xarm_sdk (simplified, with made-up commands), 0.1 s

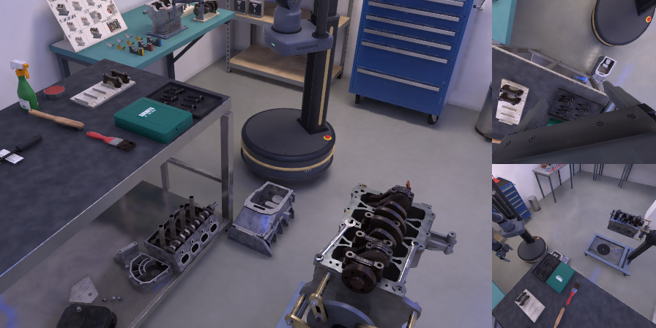R 640 150 1093, 0 0 -100, -98 20 0, 110. Base. Camera 1221 2234 1864, -31 -74 -60, -93 38 2
arm.set_servo_cartesian([639.9, 150.5, 1093.1, 179.9, 0.3, -101.2])
arm.set_gripper_position(847)
base.move(0.0, 0.0, 0.0)

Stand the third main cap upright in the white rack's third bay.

arm.set_servo_cartesian([639.0, 151.8, 1093.7, 180.0, 0.2, -101.2])
base.move(-25.0, 30.9, -0.9)
